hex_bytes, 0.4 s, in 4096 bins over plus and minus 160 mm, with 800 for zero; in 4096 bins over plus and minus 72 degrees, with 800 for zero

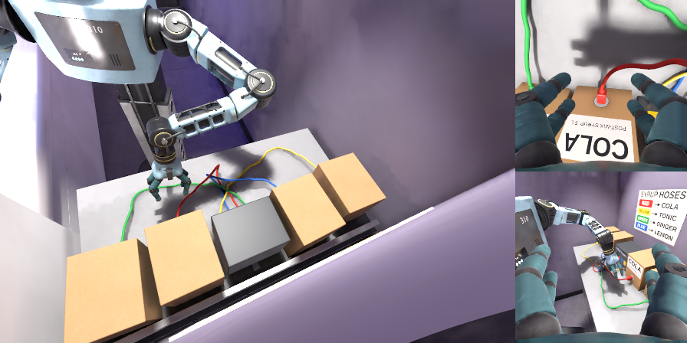R -565 382 386, 99 7 7, 7 2 -100, 112, tips 19 -66 131, 19 66 131, -19 66 131, -19 -66 131. L -190 708 335, 0 95 -30, 91 13 39, 67, tips 19 42 131, 19 -42 131, -19 -42 131, -19 42 131. Base. Camera 1689, 12 85 52, 99 -13 0

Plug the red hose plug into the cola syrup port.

8008008008008008000008008008008008008008008008008008008008F08057078267D67F6659800800800800800800800800800800800800800800800
